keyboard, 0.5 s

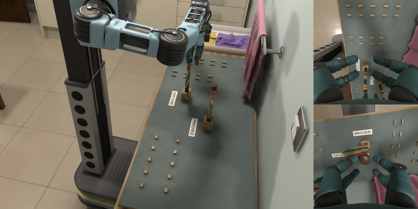R 171 734 1137, 0 100 0, 32 0 95, 32, tips 19 -24 131, 19 24 131, -19 24 131, -19 -24 131. L 194 729 1315, 0 100 0, 98 0 -22, 26, tips 19 21 109, 19 -21 109, -19 -21 109, -19 21 109. Base. Camera 976, 1 66 75, 100 -2 0

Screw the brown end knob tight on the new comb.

R> a7 r1 w15 q59 x1
